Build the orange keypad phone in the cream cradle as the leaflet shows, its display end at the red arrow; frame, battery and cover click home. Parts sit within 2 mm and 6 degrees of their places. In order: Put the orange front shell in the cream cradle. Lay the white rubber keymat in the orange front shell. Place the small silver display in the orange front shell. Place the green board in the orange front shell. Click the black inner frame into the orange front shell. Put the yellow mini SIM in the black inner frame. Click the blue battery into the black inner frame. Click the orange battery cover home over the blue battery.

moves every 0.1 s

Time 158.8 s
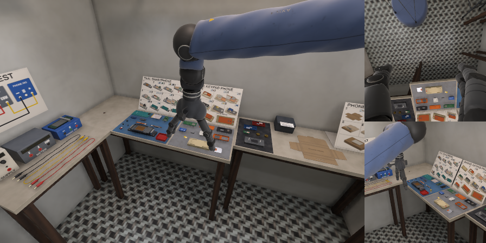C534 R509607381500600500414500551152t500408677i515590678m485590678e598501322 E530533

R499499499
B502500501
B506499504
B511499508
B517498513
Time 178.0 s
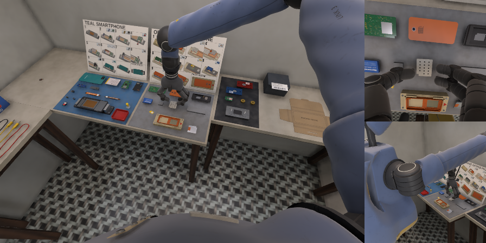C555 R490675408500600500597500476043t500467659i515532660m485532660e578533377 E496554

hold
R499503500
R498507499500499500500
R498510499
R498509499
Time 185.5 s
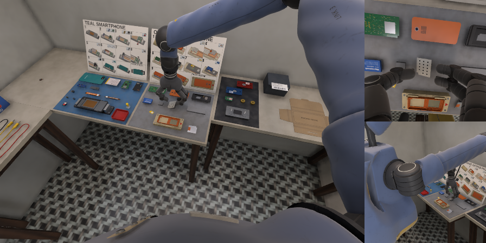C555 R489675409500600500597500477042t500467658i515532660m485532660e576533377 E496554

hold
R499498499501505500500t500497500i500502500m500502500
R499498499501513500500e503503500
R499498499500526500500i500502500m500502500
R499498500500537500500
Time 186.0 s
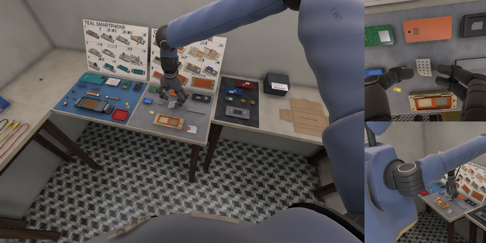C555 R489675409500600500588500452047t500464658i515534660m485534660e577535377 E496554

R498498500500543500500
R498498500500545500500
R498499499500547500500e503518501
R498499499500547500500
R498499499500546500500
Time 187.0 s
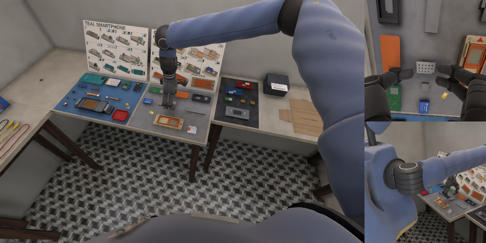C555 R488676409501600500476500403048t500464658i515534660m485534660e582551377 E496554

R499498499
hold
R499497498500499500500
R498493494500495500500e499493500
R496488487500489500500
R493488473500476500500
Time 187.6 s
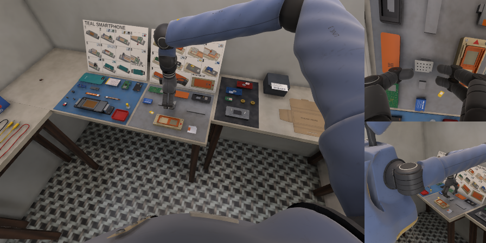C555 R487673407500600500484500401048t500464658i515534660m485534660e582548377 E496554

R490491461500464500500
R489494454500457500500
R488497452500456500500e491486500
R487499451499455500500
R488500451499455499500
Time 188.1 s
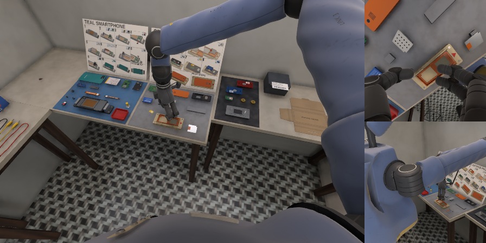C555 R481669384500600501556501417048t500464658i515534660m485534660e579539377 E496554

R488502452499455500500
R489507453499457500500
R491509462499466500500
R493509475500477500500e488502502
R496506488500489500500
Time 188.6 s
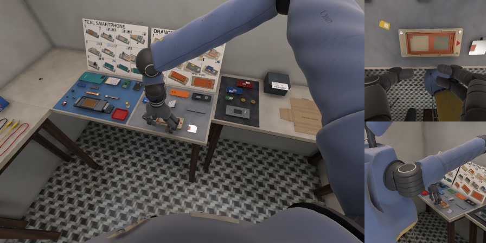C555 R476673364500600501595500470048t500464658i515534660m485534660e570538378 E496554

hold
hold
hold
R500493504500500500500t500503500i500497500m500497500
R501488511500499500500i500498499m500498499
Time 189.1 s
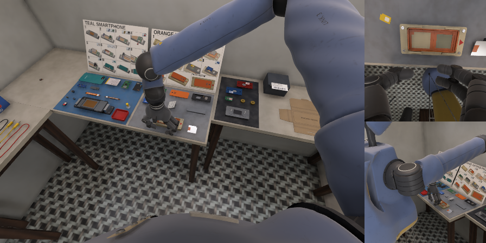C555 R476674364500600500596500472047t500465658i515534660m485534660e570538378 E496554

R504488525i500498500m500498500
R506491537500498500500
R507494544500498500500
R508496546500497500500e508494498
R508499547
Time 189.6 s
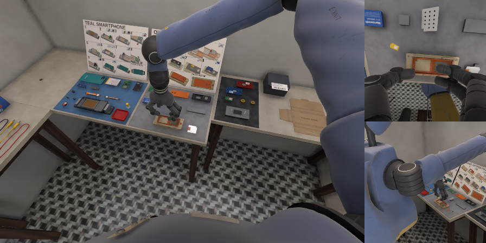C555 R480670383500600500597500476042t500467658i515532660m485532660e575534377 E496554

R507500547500498500500
R508503546501497500500
R508506544501497500500
R506509534
R503509522501499500500
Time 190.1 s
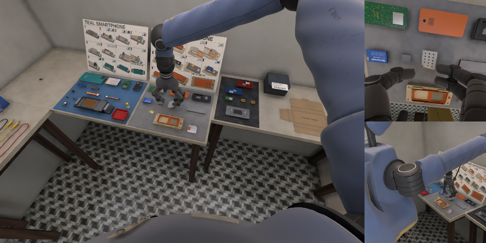C555 R484672404500600499598500480042t500467658i515532660m485532660e576535377 E496554

R500505510
hold
R499499499
R500499499
hold
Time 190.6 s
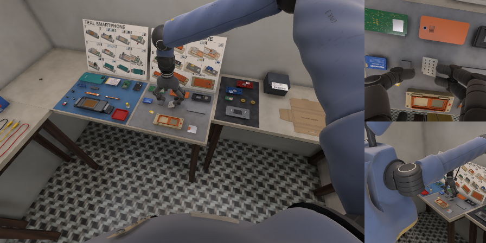C555 R485674409500600500598500481042t500467658i515532660m485532660e575536377 E496554

hold
R499497499500504500500t500497500i500503500m500503500
R500495499500510500500
R501495499500521500500i500502500m500502500e504504500
R501496499500531500500
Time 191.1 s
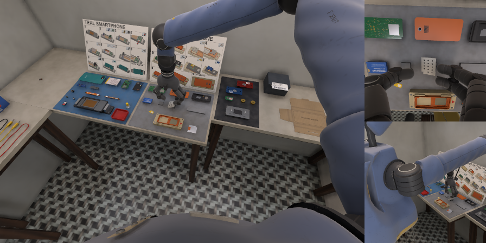C555 R485673409500600500594500465047t500464658i515534660m485534660e576537377 E496554

R501497499500537500500
R501499499500539499500
R501499499500539500500
R501499499500539500500
R503499499500539500500
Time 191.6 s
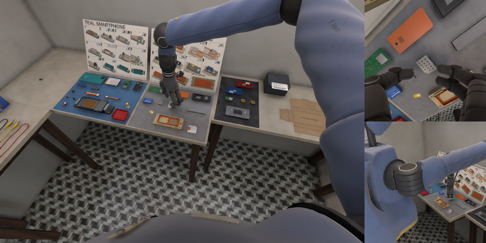C555 R487673409500600500549500413048t500464658i515534660m485534660e581545377 E496554

R501499500500539500500
R501501499500539500500
R501501499500537499500e497494501
R502502499500529499500
R500501500500520500500
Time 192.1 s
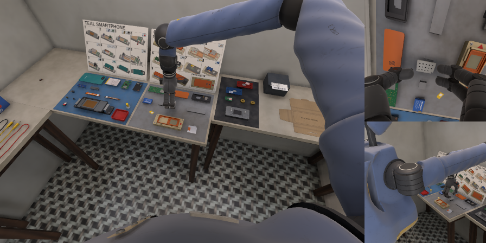C555 R487675409500600500485500401048t500464658i515534660m485534660e582547377 E496554

R500502498499510500500
R500499500500503500500
hold
hold
hold
hold
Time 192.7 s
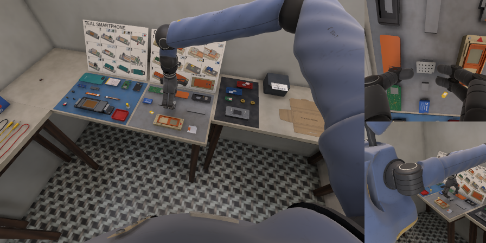C555 R488675409500600500476500403048t500464658i515534660m485534660e582549377 E496554

R497500499498500493500e469485504
R495501499496500485500e437474506
R491500500496499482500e421473504
R493500499495499481500e421482500
R496500499495500481500e417486495
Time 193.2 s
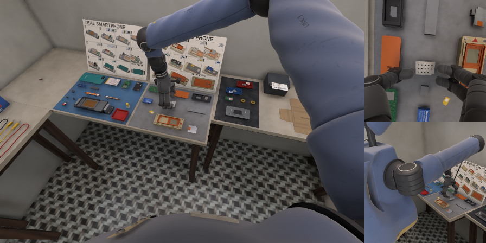C555 R487676409522597493477499403048t500464658i515534660m485534660e555539378 E496554

R496502499496500482500e419493491
R498503499498500488500e445498492
R500503499e473497495
R504506498e489500498
R503507498e493502499
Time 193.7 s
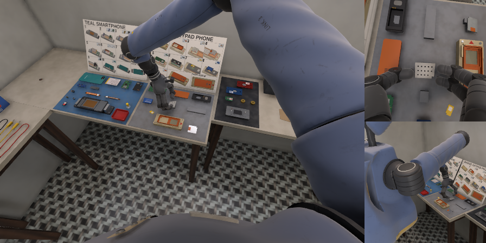C555 R487678409538592489477498403048t500464658i515534660m485534660e533535376 E496554

R502506498e495502499
R501504498
R501502498
R501500499
R500500499
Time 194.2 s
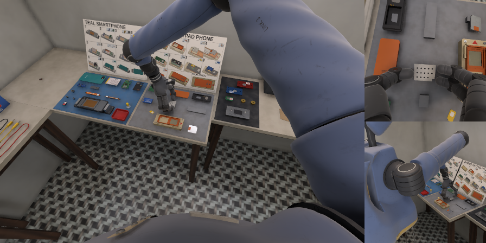C555 R488681409538592489477499403048t500464658i515534660m485534660e532535376 E496554

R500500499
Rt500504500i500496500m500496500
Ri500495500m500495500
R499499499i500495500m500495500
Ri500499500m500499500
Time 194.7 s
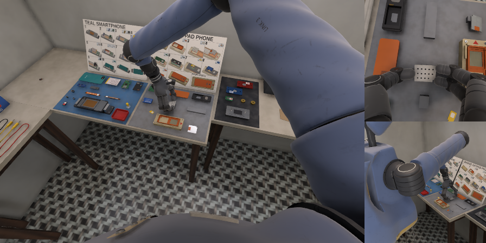C555 R488681409538592489477499403042t500467658i515531660m485531660e532535376 E496554

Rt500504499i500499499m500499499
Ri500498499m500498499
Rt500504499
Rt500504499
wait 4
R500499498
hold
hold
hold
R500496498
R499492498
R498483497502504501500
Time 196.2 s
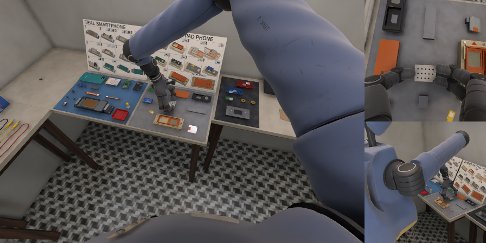C555 R488680408538592490477499403042t500467659i515531660m485531660e533534376 E496554

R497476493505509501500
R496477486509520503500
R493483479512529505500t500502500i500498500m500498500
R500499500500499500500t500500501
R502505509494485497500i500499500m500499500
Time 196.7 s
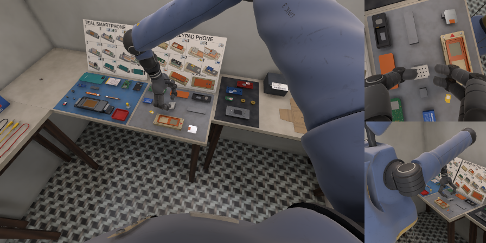C555 R487672404532594492457508410034t500471658i515528660m485528660e542530377 E496554

Rt500501500i500498500m500498500
Rt500502499
Ri500498500m500498500
Rt500497501i500503501m500503501
R499502500499498499500t500491501i500508501m500508501
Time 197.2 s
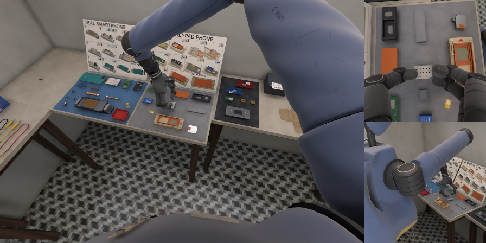C555 R487673406535593491464505407032t500472658i515527660m485527660e539530376 E496554

R498506501498496499500t500492501
R498508501498495498500i500505500m500505500
R499508502498495498500
R498508501498496498500e483508498
R498506501498496498500
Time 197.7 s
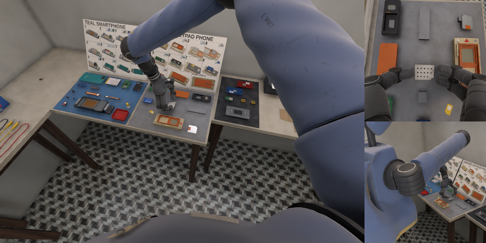C555 R487677407538592490471502404048t500464659i515534660m485534660e533533376 E496554

R499503500
hold
hold
hold
R500501500
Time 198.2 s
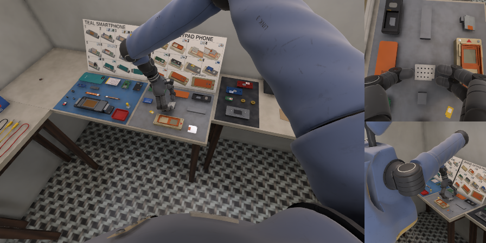C555 R487678407539591490473501404048t500464659i515534660m485534660e531534376 E496554

R501503500500500501500
R501504499
R501503499
R500502498
R500501498
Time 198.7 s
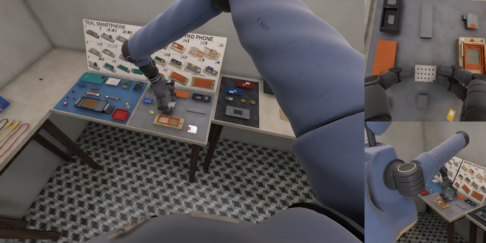C555 R488680407538592490473501404048t500464659i515534660m485534660e532535376 E496554

hold
R500500499
Rt500503500i500496500m500496500
Rt500504500i500495500m500495500
Ri500495500m500495500
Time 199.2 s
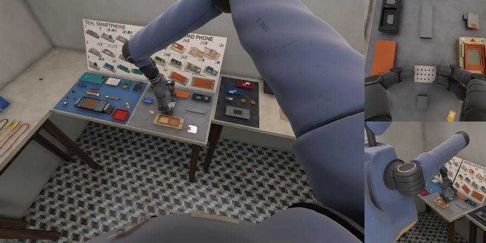C555 R488681407538592490473501404043t500467659i515531660m485532660e533536376 E496554

Rt500505500i500495500m500495500
Rt500503499i500499499m500499499
Rt500505498i500498499m500498499
Ri500497498
Rt500505498m500496499
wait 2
R500496499
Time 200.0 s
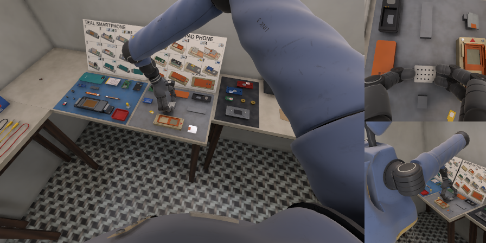C555 R488681407538592490473501404041t500467659i515531660m485531660e533536376 E496554

R500493499
R499490499
R499488498
R498484497501503500500
R498481495503507501500
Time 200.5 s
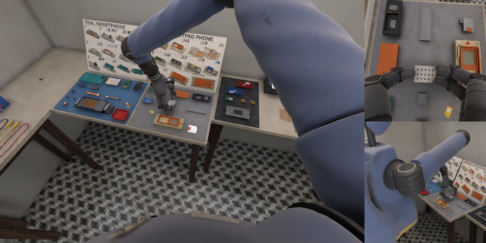C555 R488676407538592490472501404041t500467659i515531660m485531661e534532376 E496554

R497483490506514502500
R496488485509520503500
R494493483510524504500
R493495482510526505500e529505504
R493497482509527506500e527505503
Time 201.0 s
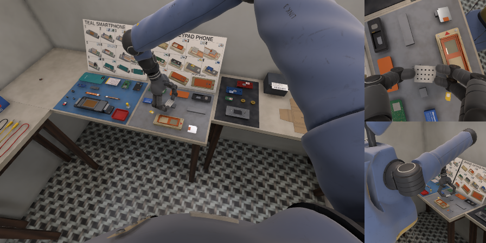C555 R485671400529595493439513422041t500467659i515531660m485531661e547530377 E496554

R494498482509527506500e525504502
R494499482508527506500e519496500
R493498481507527506500e519497500
R494498482506527506500e523505501
R494499481505527506500
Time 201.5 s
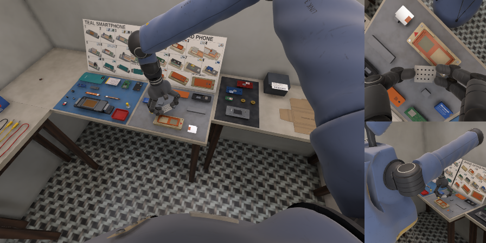C555 R482670391517599496408514462041t500467659i515531660m485531661e559529378 E496554

R495500482505528507500
R494501482504528507500
R494502482504528507500
R494505482503526506500e520517500
R495508486502520505500
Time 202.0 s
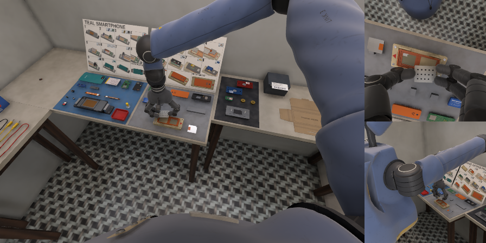C555 R478672382504600499401504512041t500467659i515531660m485531661e571537378 E496554

R496509490501514504500
R497505495
R499501498500502501500
R499499499
hold
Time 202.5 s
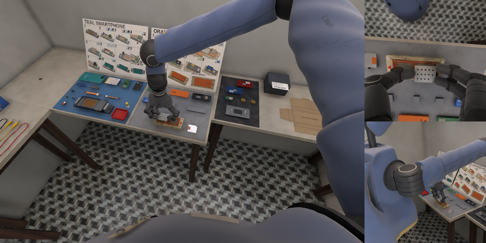C555 R478674380500600500403500525041t500467659i515531660m485531661e574541378 E496554

R499500499
R499502499500501501500
R499504499500502502500
R499504499
R499504499
